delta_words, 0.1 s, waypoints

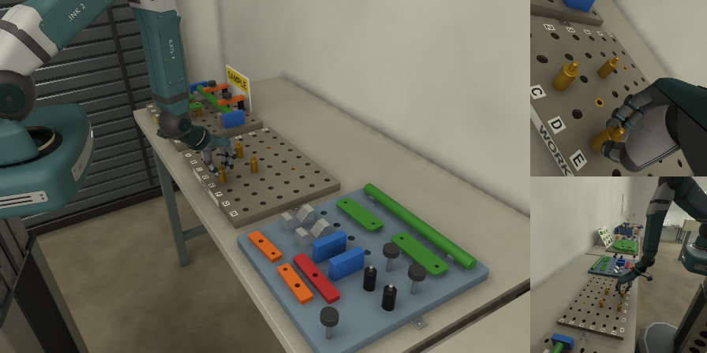R -159 613 988, 4 100 3, 67 -5 74, 13, tips 16 34 123, 24 64 125, 5 60 124. Base. Camera 1529, -3 54 84, 100 6 0

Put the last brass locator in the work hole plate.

R down 3 away 1 tipleft 1 close 13t501520492i498485495m500492496
